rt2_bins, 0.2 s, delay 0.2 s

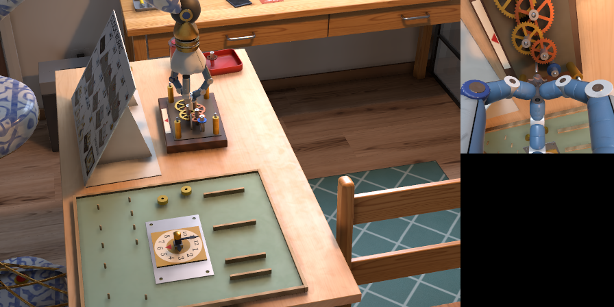R 617 4 128, 0 0 -100, 68 -74 0, 7, tips 0 -11 132, 10 6 132, -10 6 132. Base. Camera 420 -1661 1183, 14 79 -59, 98 -19 -2

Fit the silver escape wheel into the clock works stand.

0 127 128 125 128 128 128 255 128 128 128 128 128 128 128 128 128 128 128 128
